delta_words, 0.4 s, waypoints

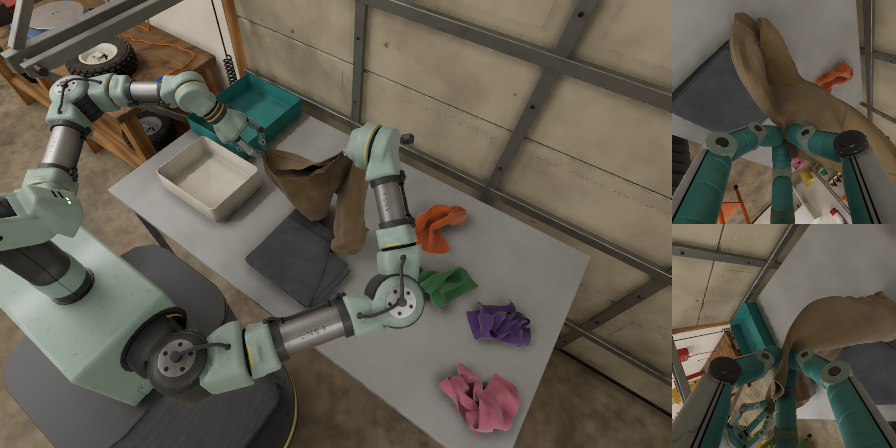R 58 668 678, -7 70 71, -31 66 -69, 1, tips 0 -10 148, 4 5 148, -5 6 147. L -217 771 770, 57 82 -2, 57 -38 73, 2, tips 0 10 145, 7 -5 143, -6 -6 143. Base. Camera 1959, 0 83 56, 100 0 0

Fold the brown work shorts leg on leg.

R right 7 up 35 near 9 tipnear 3 cw 7 tipleft 5 open 7t500516492i483488487m517487487 L right 1 up 70 away 36 tipnear 1 ccw 1 tipright 6 close 2t500491495i491506494m508507494 B500499500
